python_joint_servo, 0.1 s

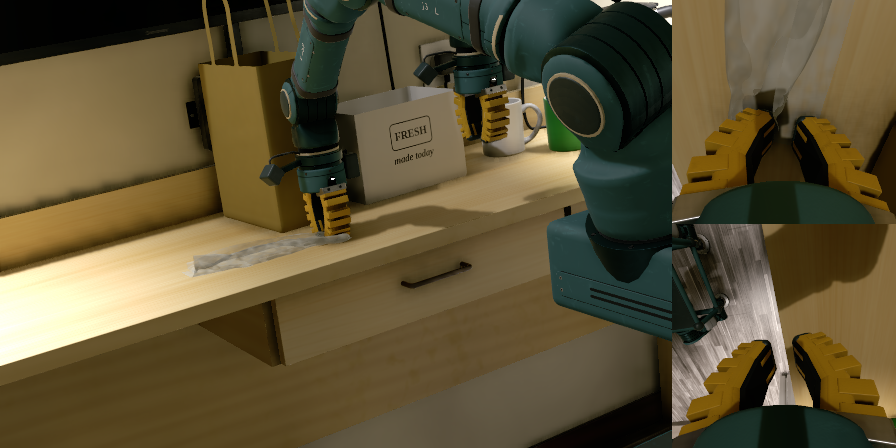R joints -52 58 -52 96 30 50 84, 559 -30 122, 0 0 -100, 100 0 0, 18. L joints 0 61 -4 71 -21 51 97, 665 191 13, -3 0 -100, 100 -8 -3, 17. Torso joints 21. Camera -754 952 444, 85 -46 -26, -50 -85 -14
right.servo_j([-0.903, 1.013, -0.902, 1.678, 0.524, 0.867, 1.465])
right.gripper.move(0.018)
left.servo_j([0.008, 1.064, -0.078, 1.236, -0.367, 0.892, 1.685])
left.gripper.move(0.017)
torso.move(0.021)

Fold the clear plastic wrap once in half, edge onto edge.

right.servo_j([-0.902, 1.013, -0.902, 1.677, 0.524, 0.868, 1.465])
right.gripper.move(0.016)
left.servo_j([0.008, 1.076, -0.076, 1.217, -0.365, 0.904, 1.682])
left.gripper.move(0.009)
